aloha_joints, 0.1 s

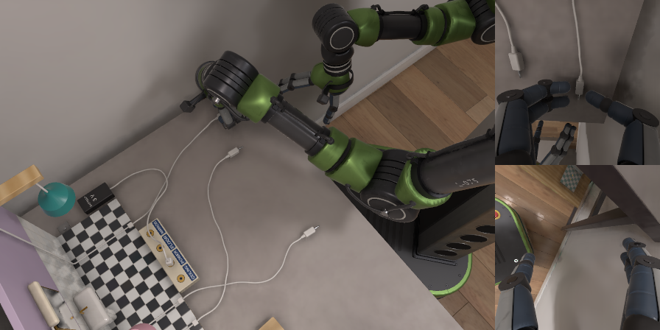R joints -23 -15 118 19 -110 30, 375 -61 737, 43 18 -88, 90 -14 41, 126, tips 0 -75 146, 12 74 147, -12 74 147. L joints -18 12 100 18 -76 157, 549 33 804, -3 -2 -100, 73 -68 -1, 20, tips 0 19 130, 12 -18 130, -12 -18 131. Torso joints 554. Camera 379 499 1684, 9 -37 -92, -98 -20 -2
[-0.308, 0.201, 1.751, 0.315, -1.334, 2.733, 0.16, 0.000, 0.019, 0.130, 0.012, -0.018, 0.130, -0.012, -0.018, 0.131, -0.404, -0.259, 2.057, 0.329, -1.922, 0.523, 1.00, 0.000, -0.075, 0.146, 0.012, 0.074, 0.147, -0.012, 0.074, 0.147, 0.554]

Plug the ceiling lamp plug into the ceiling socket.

[-0.311, 0.210, 1.706, 0.313, -1.315, 2.730, 0.16, 0.000, 0.019, 0.130, 0.012, -0.018, 0.130, -0.012, -0.018, 0.131, -0.404, -0.259, 2.056, 0.329, -1.922, 0.523, 1.00, 0.000, -0.075, 0.146, 0.012, 0.074, 0.147, -0.012, 0.074, 0.147, 0.554]
